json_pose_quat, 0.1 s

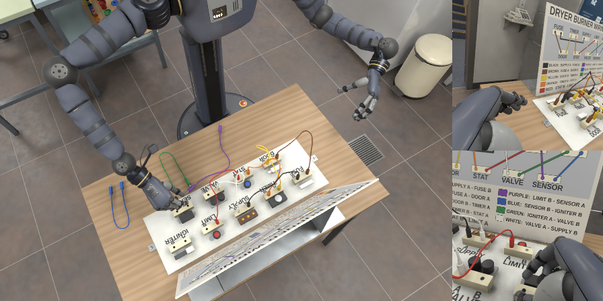R 521 -411 67, 19 53 -82, 98 -8 18, 8, tips 15 31 124, 16 63 125, 6 44 73, -10 41 63, -21 39 57. L 539 236 139, -16 -79 -59, -96 25 -9, 96, tips 15 12 123, 21 -106 124, 4 -106 125, -13 -107 122, -28 -104 102. Camera 941 -442 1131, -42 20 -89, 51 86 -4
{"right": {"position": [0.521, -0.411, 0.067], "rotation": [0.130, -0.685, -0.666, -0.266], "gripper": 0.008, "thumb": [0.015, 0.031, 0.124], "index": [0.016, 0.063, 0.125], "middle": [0.006, 0.044, 0.073], "ring": [-0.010, 0.041, 0.063], "little": [-0.021, 0.039, 0.057]}, "left": {"position": [0.539, 0.236, 0.139], "rotation": [0.334, 0.529, -0.717, 0.306], "gripper": 0.096, "thumb": [0.015, 0.012, 0.123], "index": [0.021, -0.106, 0.124], "middle": [0.004, -0.106, 0.125], "ring": [-0.013, -0.107, 0.122], "little": [-0.028, -0.104, 0.102]}}

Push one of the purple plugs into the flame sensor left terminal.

{"right": {"position": [0.516, -0.409, 0.070], "rotation": [0.083, -0.669, -0.701, -0.231], "gripper": 0.009, "thumb": [0.015, 0.030, 0.124], "index": [0.016, 0.064, 0.125], "middle": [0.007, 0.043, 0.074], "ring": [-0.010, 0.040, 0.066], "little": [-0.021, 0.039, 0.059]}, "left": {"rotation": [0.333, 0.529, -0.718, 0.307]}}
